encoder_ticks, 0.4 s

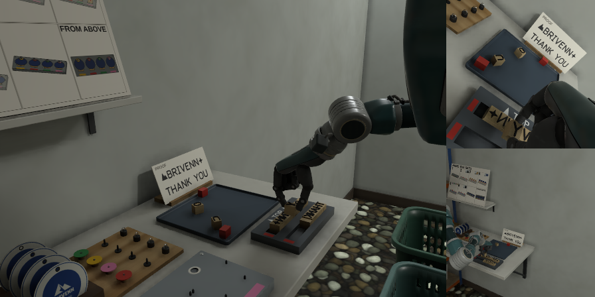R joints -43 48 12 132 22 -53 35, 326 -304 68, 1 0 -100, 100 -8 1, 10, tips 15 29 124, 16 63 125, 7 45 63, -10 43 56, -22 42 51. Torso joints 780. Base. Camera 87 390 412, 49 -83 -29, -87 -50 -3
1562,2592,2186,3551,2297,1440,2451,10,15,29,124,16,63,125,7,45,63,-10,43,56,-22,42,51,780,0,0,2048

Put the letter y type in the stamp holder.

1494,2550,2200,3558,2262,1487,2436,0,17,39,122,16,55,123,7,45,63,-11,43,55,-21,42,51,780,0,0,2048
